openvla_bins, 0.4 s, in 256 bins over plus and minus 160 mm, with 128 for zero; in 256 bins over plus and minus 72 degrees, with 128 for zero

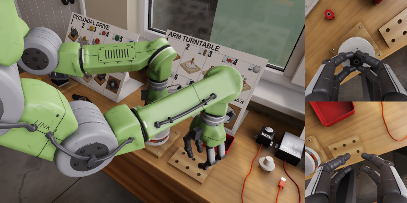R 138 158 643, -4 78 62, 55 54 -64, 26, tips 19 -21 147, 18 21 147, -18 21 146, -18 -21 147. L 6 69 771, -5 79 62, 24 61 -76, 2, tips 23 5 144, 18 -13 145, -18 -5 144, -18 9 144. Base. Camera 1389, 4 -79 -62

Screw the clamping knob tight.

128 128 128 128 128 128 52 128 128 128 128 128 128 128 128 128 128 128 128 128 129 128 128 128 128 60 129 150 134 128 103 136 128 102 136 128 154 136 128 128 128
